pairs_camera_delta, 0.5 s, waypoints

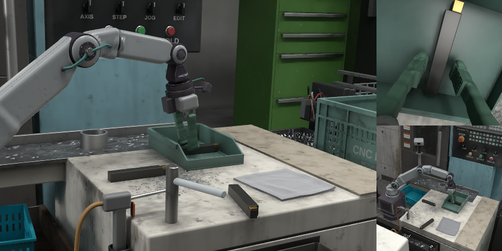R 0 39 1320, 15 94 31, 46 21 -86, 32. Camera 1169, 3 -97 -22

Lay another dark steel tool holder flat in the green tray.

position x=+27 y=-28 z=-97 rotation rx=-0.1 ry=-17.9 rz=-4.4 grip=+8
